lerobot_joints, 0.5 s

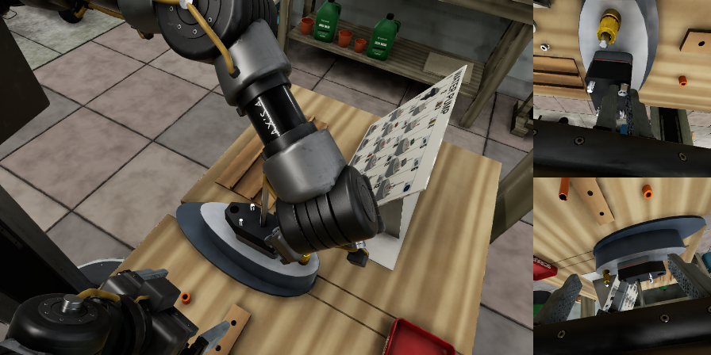R joints 87 27 -98 119 -48 -17 101, 469 -9 992, 17 56 -81, -96 29 0, 110. L joints 97 -8 -145 53 -75 55 -61, 545 159 947, -44 17 -88, -36 -93 0, 12. Torso joints 792. Base. Camera 602 -128 1468, -18 61 -77, 94 34 5
{"right_j1.pos": 86.7, "right_j2.pos": 26.6, "right_j3.pos": -97.5, "right_j4.pos": 118.6, "right_j5.pos": -47.9, "right_j6.pos": -16.5, "right_j7.pos": 101.3, "right_grip.pos": 100, "left_j1.pos": 97.4, "left_j2.pos": -7.6, "left_j3.pos": -144.7, "left_j4.pos": 52.9, "left_j5.pos": -74.6, "left_j6.pos": 55.3, "left_j7.pos": -60.7, "left_grip.pos": 11, "t1.pos": 792.4, "forward.pos": 0.0, "left.pos": 0.0, "turn_left.pos": 0.0}

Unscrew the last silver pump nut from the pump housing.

{"right_j1.pos": 86.6, "right_j2.pos": 26.6, "right_j3.pos": -97.6, "right_j4.pos": 118.6, "right_j5.pos": -47.8, "right_j6.pos": -16.6, "right_j7.pos": 101.2, "right_grip.pos": 100, "left_j1.pos": 95.9, "left_j2.pos": 0.3, "left_j3.pos": -135.0, "left_j4.pos": 53.8, "left_j5.pos": -74.9, "left_j6.pos": 53.4, "left_j7.pos": -40.8, "left_grip.pos": 0, "t1.pos": 792.9, "forward.pos": 0.0, "left.pos": 0.0, "turn_left.pos": 0.0}
